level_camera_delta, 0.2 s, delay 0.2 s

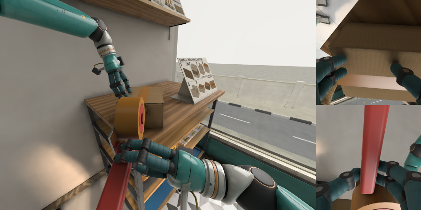R -64 183 157, -98 -12 18, 6 -95 -30, 16, tips 0 -18 144, 12 16 146, -12 13 146. L -131 135 433, 34 94 -5, 2 5 100, 68, tips 0 43 146, 12 -41 146, -12 -42 147. Base. Head 8 24. Camera 269, 0 40 91, 100 0 0

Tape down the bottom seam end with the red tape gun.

R501516505500500500485t500525488i500477489m500481491 L500510499500500500503t500501501i500495502m500500500 B500500500
